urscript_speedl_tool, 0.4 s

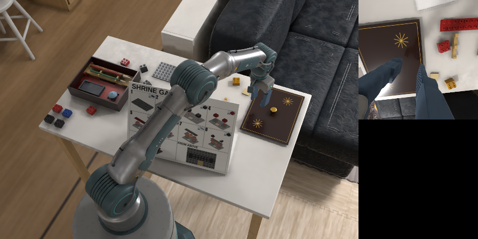R 221 1290 978, -2 100 3, -67 -3 74, 37. Base. Camera 1376, -6 82 56, 100 7 0

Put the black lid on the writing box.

speedl(in_tool([-0.074, -0.126, 0.037, 0.06, 0.02, -0.29]), a=5)
rq_move(149)
set_base([0.000, 0.000, 0.000])
